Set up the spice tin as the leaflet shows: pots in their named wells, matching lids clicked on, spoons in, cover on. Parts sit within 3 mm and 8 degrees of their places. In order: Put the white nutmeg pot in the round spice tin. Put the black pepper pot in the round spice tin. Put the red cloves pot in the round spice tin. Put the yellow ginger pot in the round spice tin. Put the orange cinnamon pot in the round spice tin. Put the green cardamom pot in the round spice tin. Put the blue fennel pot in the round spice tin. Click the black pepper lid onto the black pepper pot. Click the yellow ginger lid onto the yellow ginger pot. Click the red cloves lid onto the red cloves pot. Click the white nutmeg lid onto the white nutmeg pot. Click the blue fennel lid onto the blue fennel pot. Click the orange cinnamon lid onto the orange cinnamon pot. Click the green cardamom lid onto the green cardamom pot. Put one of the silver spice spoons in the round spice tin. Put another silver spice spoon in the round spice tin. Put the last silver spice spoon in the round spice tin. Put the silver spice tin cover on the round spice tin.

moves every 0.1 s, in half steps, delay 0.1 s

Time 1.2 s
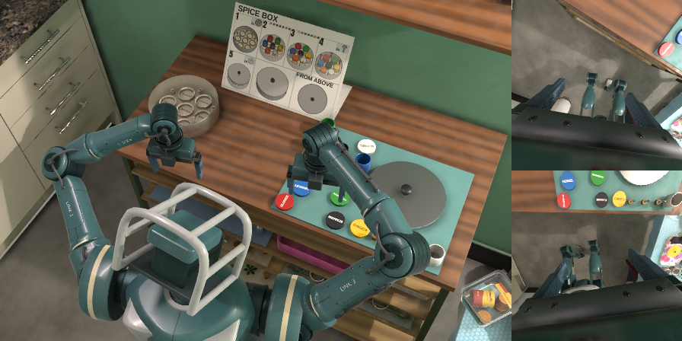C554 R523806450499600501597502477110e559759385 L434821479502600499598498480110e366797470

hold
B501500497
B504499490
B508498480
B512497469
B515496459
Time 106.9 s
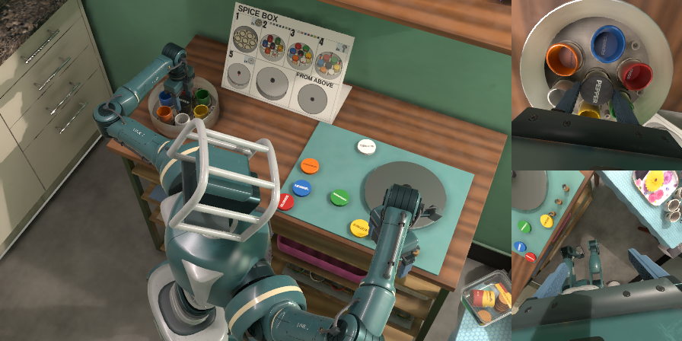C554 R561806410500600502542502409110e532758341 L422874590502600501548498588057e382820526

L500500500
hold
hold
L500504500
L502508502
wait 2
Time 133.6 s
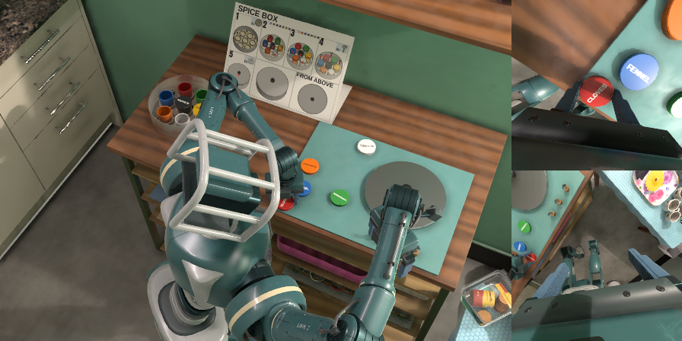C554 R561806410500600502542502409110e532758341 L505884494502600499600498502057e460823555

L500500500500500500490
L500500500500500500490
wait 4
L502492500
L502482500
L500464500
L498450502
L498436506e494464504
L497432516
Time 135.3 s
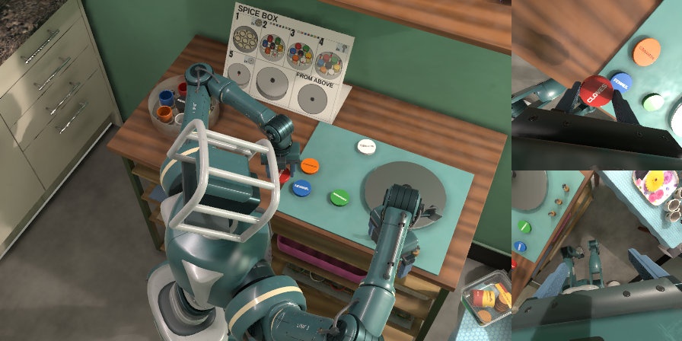C554 R561806410500600502542502409110e532759341 L502865510502600499600498502057e443815557

L477494600
L477496600
L475494600
L468492594
L460492591
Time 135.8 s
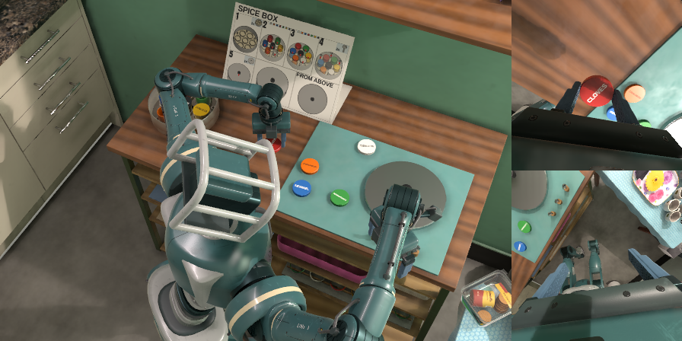C554 R561806410500600502542502409110e532759341 L495864537502600499600498502057e422816554

L452494585
L445496582
L439500578
L433502575e452506475
Re498502502 L427500573e456510475
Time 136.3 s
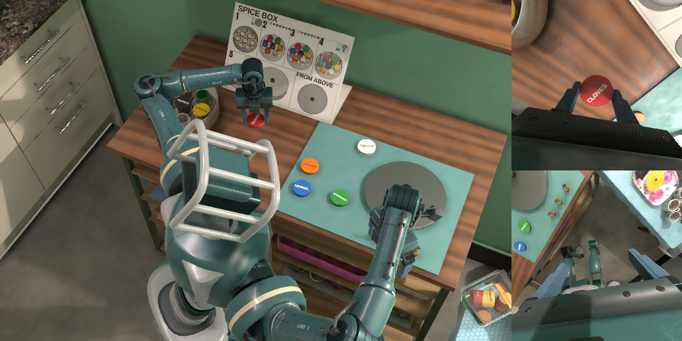C554 R561806410500600502542502409110e532759341 L480862562502600499600498502057e405816546

L425498571
L424498567
L422498565
L420500561
Re500498500 L416502558e475506480
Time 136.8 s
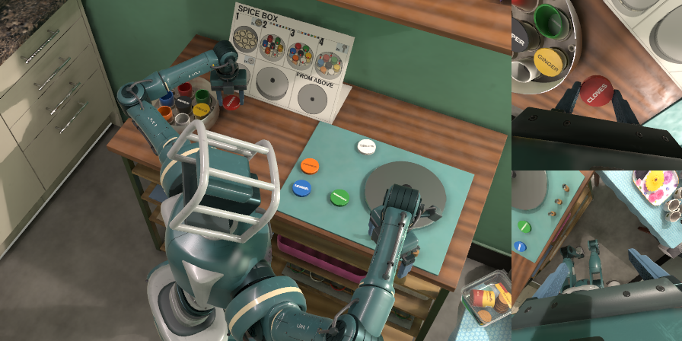C554 R561806410500600502542502409110e532759341 L461862579502600499600498502057e397817541

L416502558e479508483
L418502558e485504487
L418500558e491500493
L418500560e498500498
L424502557
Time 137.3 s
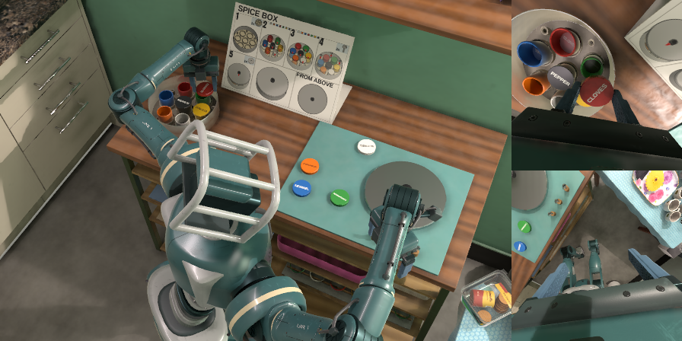C554 R561806410500600502542502409110e532759341 L439862594502600499600498502057e392818537

L433504553
L449510544
L462518531500500502500
L479522515
L494522502
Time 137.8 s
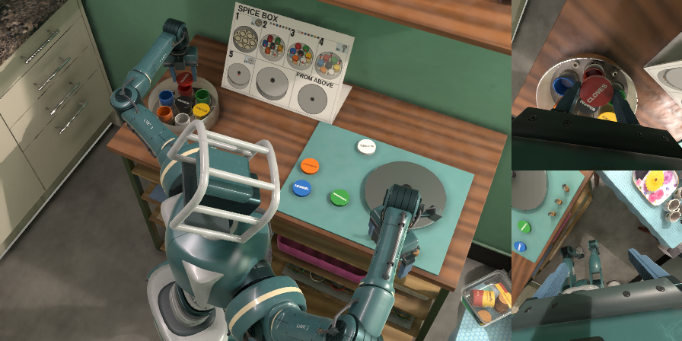C554 R561806410500600502542502409110e532759341 L422865607502600499600498502057e394817538

L500514498
hold
hold
L502504502
L502512502
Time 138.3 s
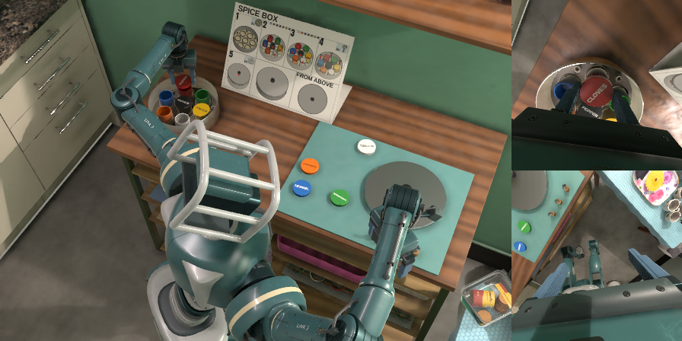C554 R561806410500600502542502409110e532759341 L421868607502600499600498502057e393817538

L502516502
L502516502
L500514500
L500514500
L498512500
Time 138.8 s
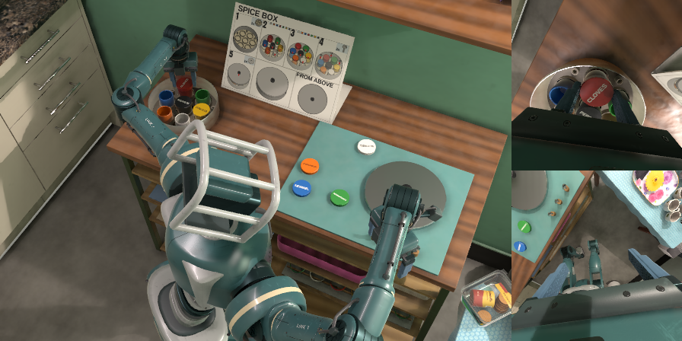C554 R561806410500600502542502409110e532759341 L422872608502600499600498502057e394817538

L500510500
L500510500
L500512498
L500512498
L500510500
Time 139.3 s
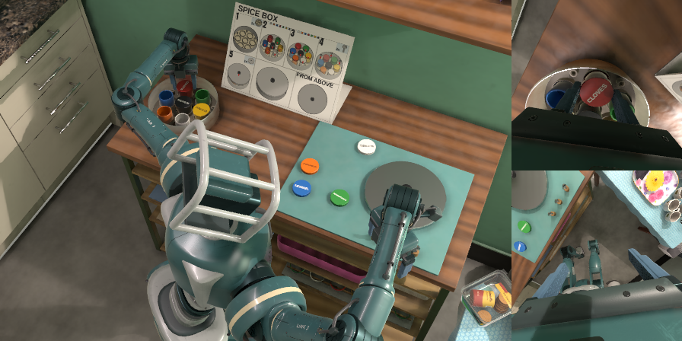C554 R561806410500600502542502409110e532759341 L422875607502600499600498502057e394817538

L500510502
L500512502
L500516502
Re500498500 L498518502e500510500
hold
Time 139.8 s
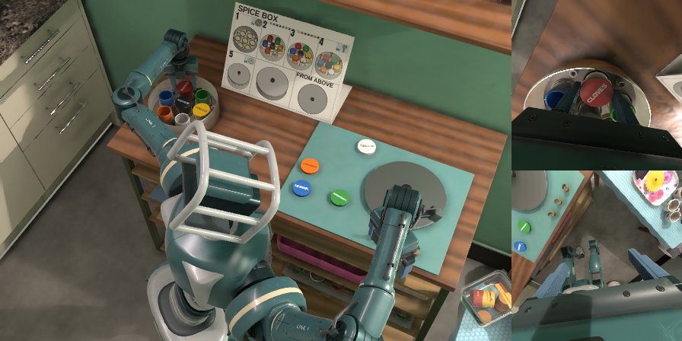C554 R561806410500600502542502409110e532759341 L422876608502600499600498502057e394817538

hold
hold
L500510500
L500504500
L500492500
L500480500
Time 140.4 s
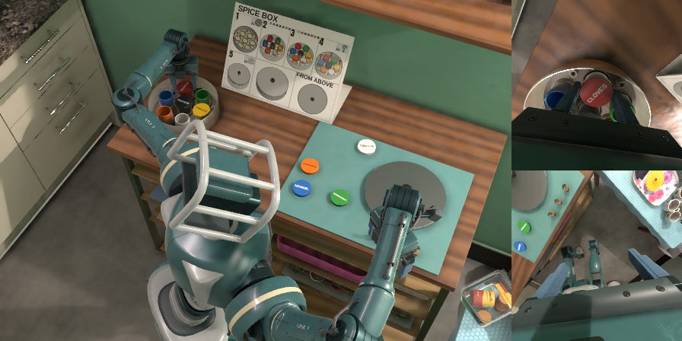C554 R561806410500600502542502409110e532759341 L422875608502600499600498502057e394818538

L500476502
L500484502
L500494500
L500498500
hold
hold
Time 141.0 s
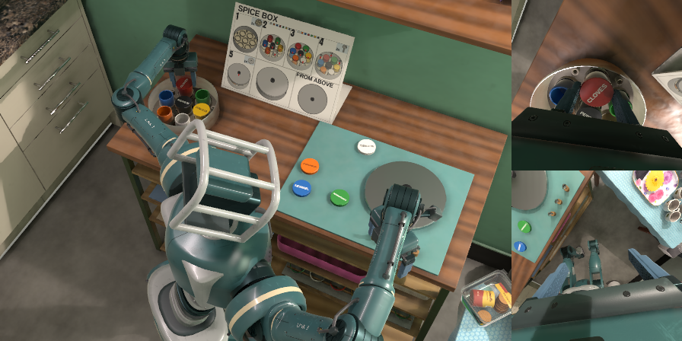C554 R561806410500600502542502409110e532758341 L422872608502600499600498502057e394818538

L500504500
L502510500
L502512500
L500512500
L500512500
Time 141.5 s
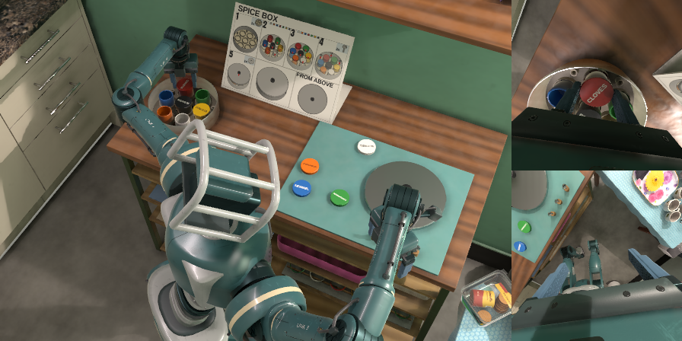C554 R561806410500600502542502409110e532758341 L422873608502600499600498502057e394818539

L500512500
L500510500
L500508500
L500506500
hold
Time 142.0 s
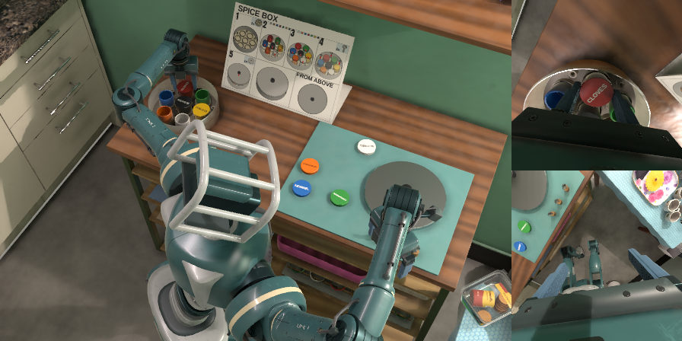C554 R561806410500600502542502409110e532758341 L422876608502600499600498502057e394818539

hold
L500506500500500500514
L500506500500500500506
hold
hold
hold
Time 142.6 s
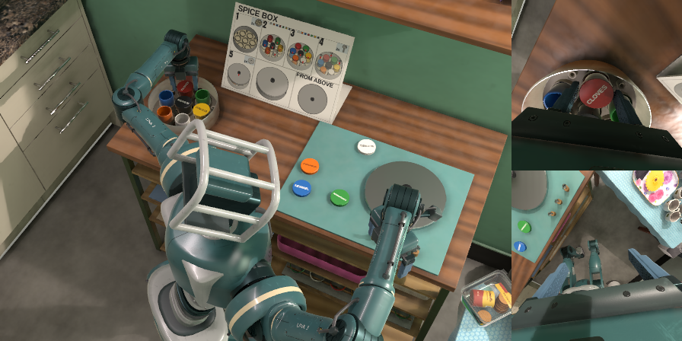C554 R561806410500600502542502409110e532759341 L422876608502600499600498502063e394818538

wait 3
L500492500
L500480500
L500466500
L506456498
L527458488
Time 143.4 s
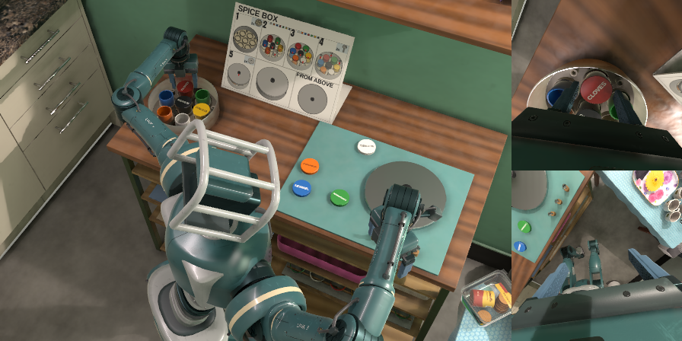C554 R561806410500600502542502409110e532758341 L422872608502600499600498502063e394817538

L553466476500500500504
L572480469e509504507
L584492466e515506511
L592498464e519502517
L594500462e523498518
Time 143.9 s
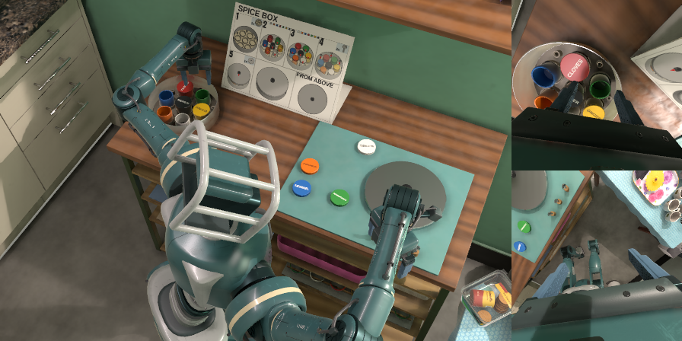C554 R561806410500600502542502409110e532759341 L437865602502600500600499502067e395818540

L594500462
L594498460
L594498460
L592498462
L592500462
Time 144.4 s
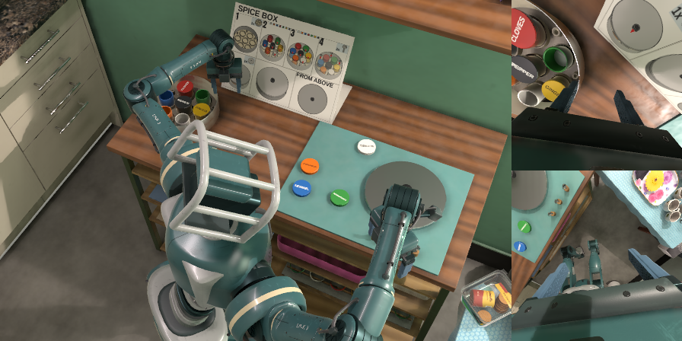C554 R561806410500600502542502409110e532759341 L464864590502600500600499502067e405817547

L594500460
L594502460
L594502462e564494526
L594502464e568492524
Re502498498 L594502464500500500504e572492521
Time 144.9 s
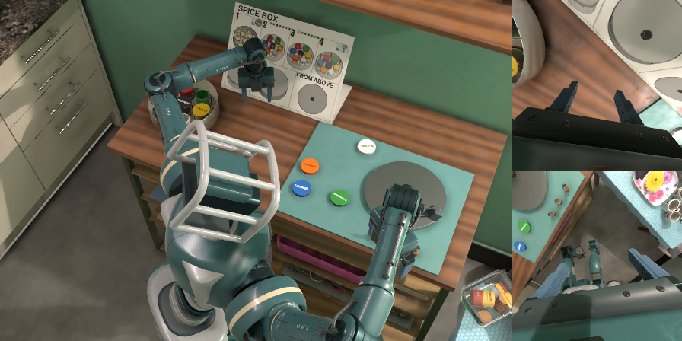C554 R561805410500600502542502409110e532759341 L487864580501600499600499502067e418816552

L594504462
L596502462500500498497
L596504460
L596506460
L594508462
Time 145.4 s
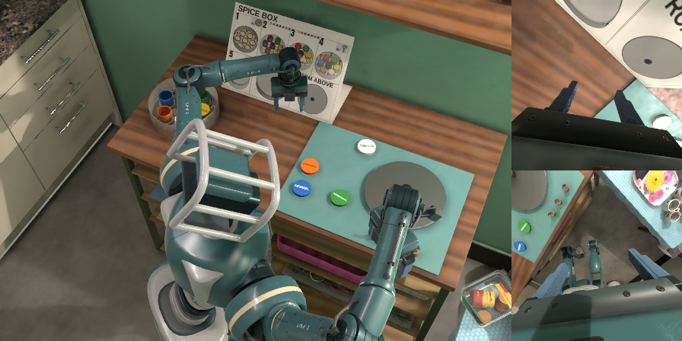C554 R561806410500600502542502409110e532758341 L513865570502600499600498503068e439815557

L592510464e588496492
L592512464
L594512462500500500504
L592514460
L590512460
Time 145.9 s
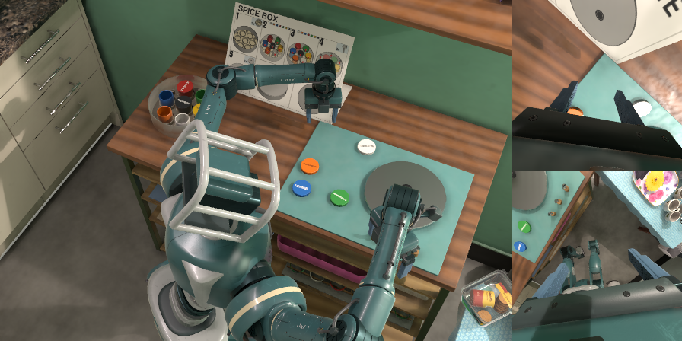C554 R561806410500600502542502409110e532759341 L541869558501600499600499503072e469816553

L590510462500500498497
L590510464
L584510466
L576508469
L559516476
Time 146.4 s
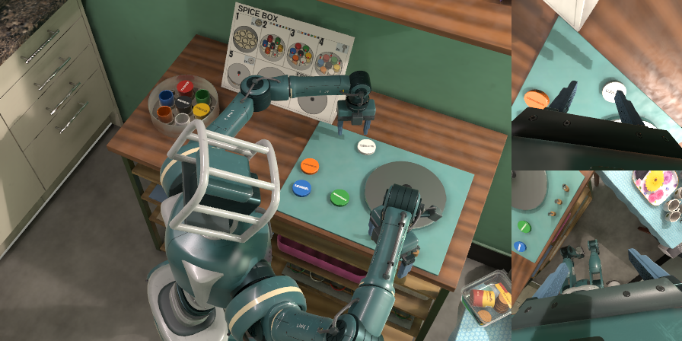C554 R561806410500600502542502409110e532759341 L564871549501600498600499503069e492817541

L541524483
L521526491502500500504
L508520495
L502512500
L500504502500500498497
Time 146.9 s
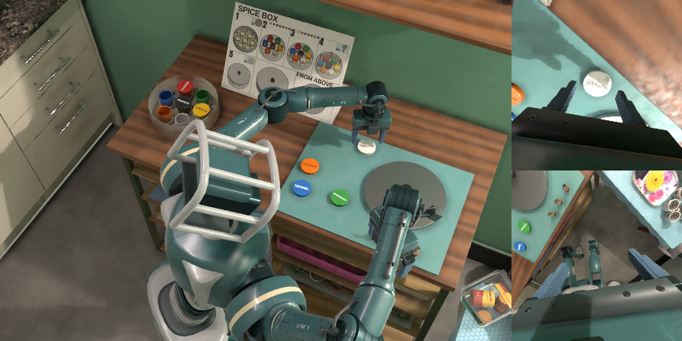C554 R561806410500600502542502409110e532759341 L572876545501600499600499503073e498819535

L500500500
hold
hold
hold
L500506500
L500514500500500500497
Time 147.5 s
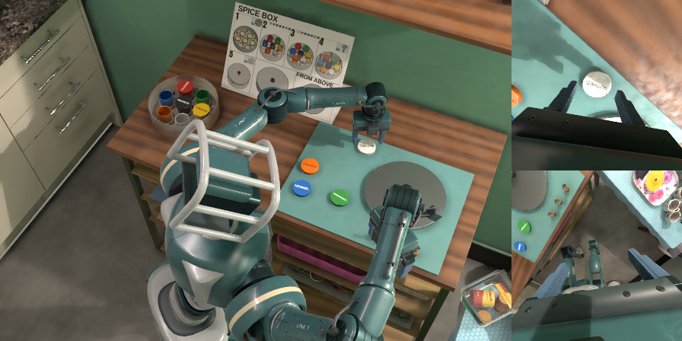C554 R561806410500600502542502409110e532759341 L572877545502600499600498503070e497820536

L500524502500500500507
L500530502
L500528500
L502520498
hold
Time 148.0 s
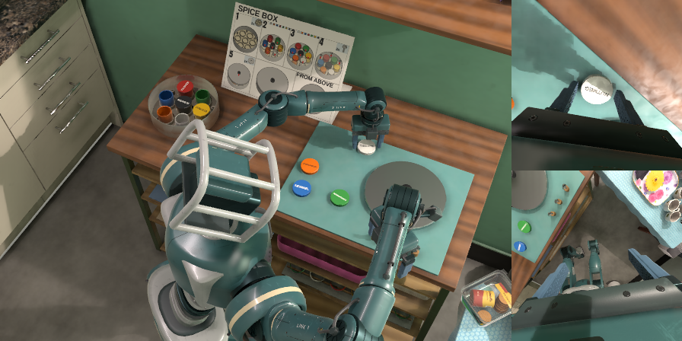C554 R561806410500600502542502409110e532759341 L572883545502600499600498503067e497822535

L500502498500500500503
L500500500
L500500500500500500496
L500500500500500500460
L500500500500500500460
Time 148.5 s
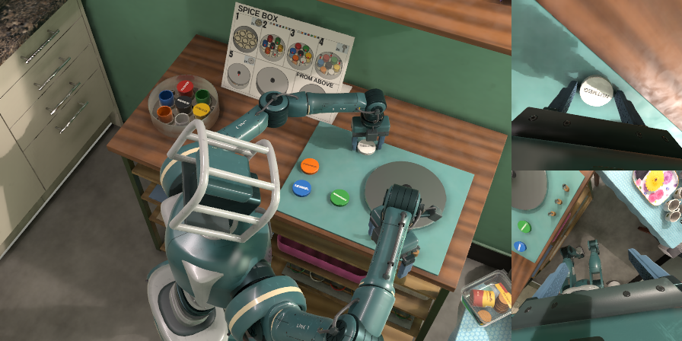C554 R561806410500600502542502409110e532759341 L572884545502600499600498503067e498823535

L500500500500500500460
L500500500500500500490
L500500500500500500490
L500500500500500500490
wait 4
L500490500
L500480500
L502464500
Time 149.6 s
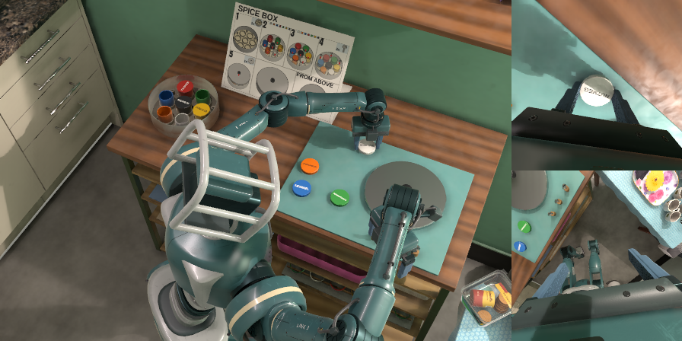C554 R561806410500600502542502409110e532759341 L572882545502600499600498503057e498822535

L500450500
L492434499
L478430501
L447448510
L417474516
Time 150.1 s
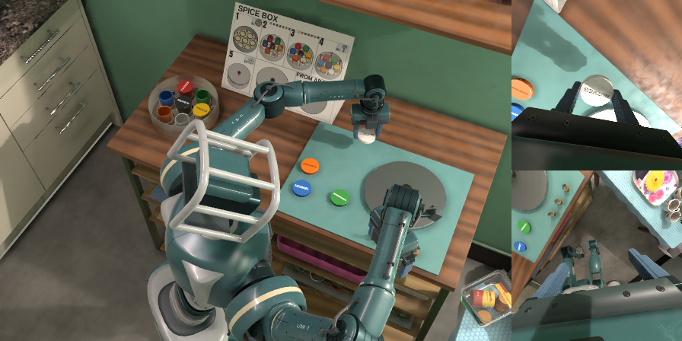C554 R561806410500600502542502409110e532759341 L567867546502600500600498503057e491815541

L399488521
L397492523
L397494521
L399496519
L399496519e401494525
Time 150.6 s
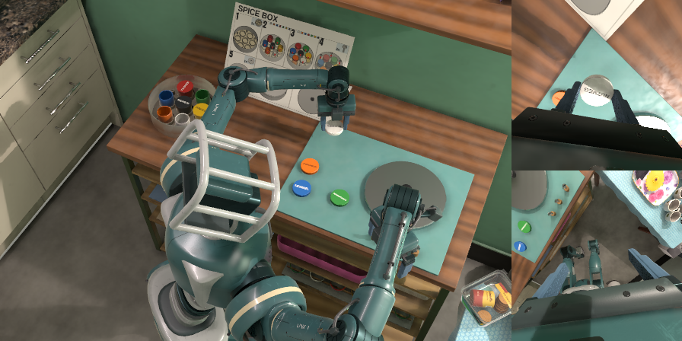C554 R561806410500600502542502409110e532759341 L542864551503600500600497503057e469815553

L395496519
L393496519
L393496519
L393498521
L395498523
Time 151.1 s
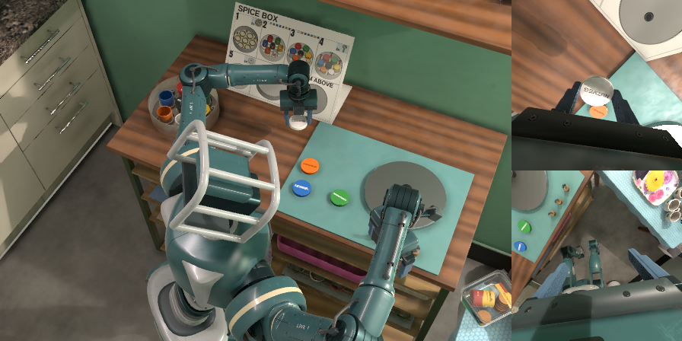C554 R561806410500600502542502409110e532759341 L511863557503600499600497503057e436815556

L395498521
L397498517
L397498515
L397498517
L397502517
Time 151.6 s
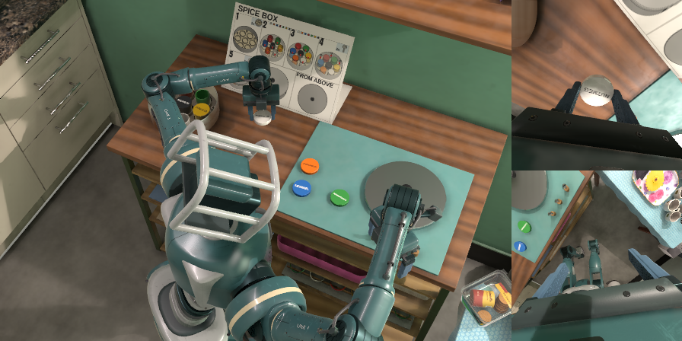C554 R561806410500600502542502409110e532759341 L483862561502600499600498503057e409817549

L395504519
L395502519
L395502519e430510441
L395502517e436514438
L395500517
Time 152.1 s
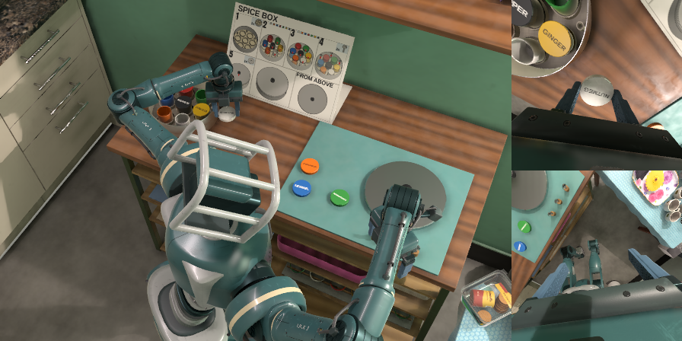C554 R561806410500600502542502409110e532759341 L458863566502600499600498503057e392818536

L395502515
L399504513500500502500
L407500514e464508446
Re502504500 L417500516e473510458
L433508513
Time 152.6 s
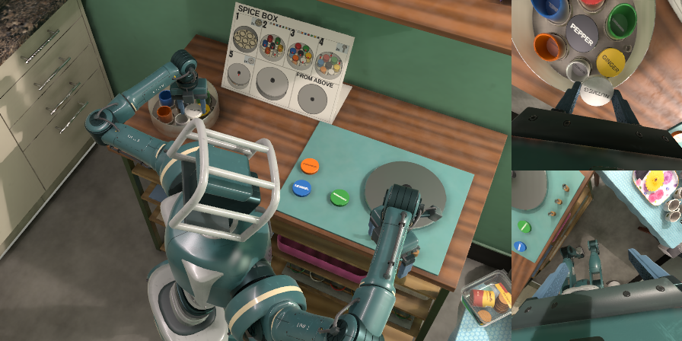C554 R561805410500600502542502409110e532758341 L431863570502600499600498503057e378820520

L448516507
L470522504
L490522501
L500512500
hold
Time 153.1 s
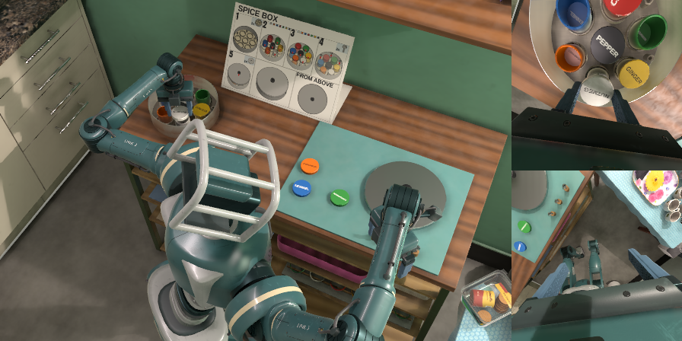C554 R561806410500600502542502409110e532759341 L421868571502600499600498503057e374821514

hold
L502506500
L502512502
L502514502
L502514500
L502514500
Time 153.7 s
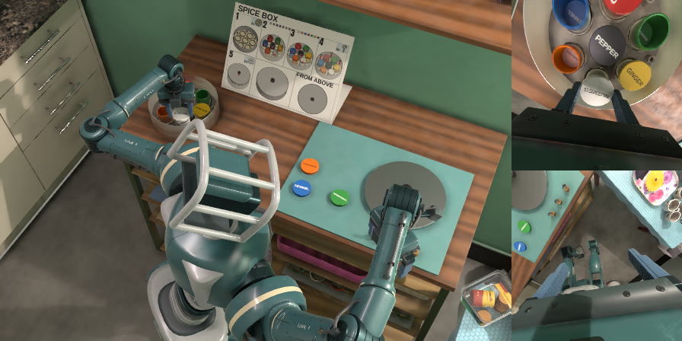C554 R561806410500600502542502409110e532759341 L422870572502600499600498503057e375821514

L500514500e500510498
L500512498
L500510498
L500510500
L500510500
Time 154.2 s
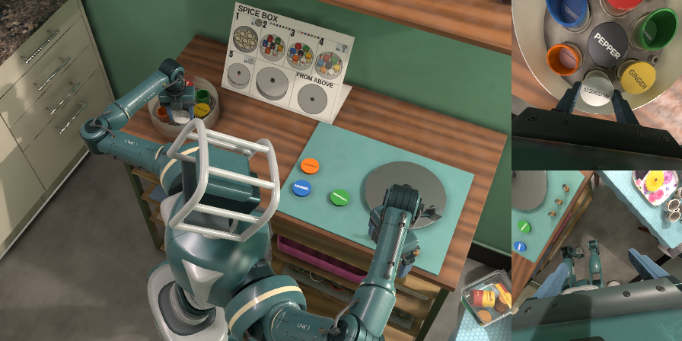C554 R561806410500600502542502409110e532758341 L422874571502600499600498503057e375822513

L500510500
L500512500
L500512500
L500516500
L500518500
